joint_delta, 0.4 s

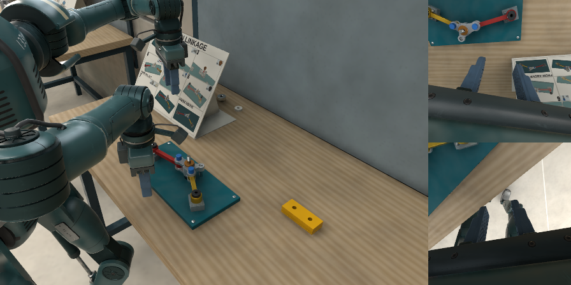R joints 97 11 -104 106 -87 76 70, 353 26 153, 0 0 -100, 41 -91 0, 38. L joints 84 79 -70 129 98 -102 86, 330 313 252, 0 0 -100, -57 82 0, 46. Torso joints 474. Base. Camera 624 -510 687, -17 79 -59, 98 21 -1

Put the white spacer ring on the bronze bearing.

R500500500500500500500500 L500500500501500500500500 B483525370
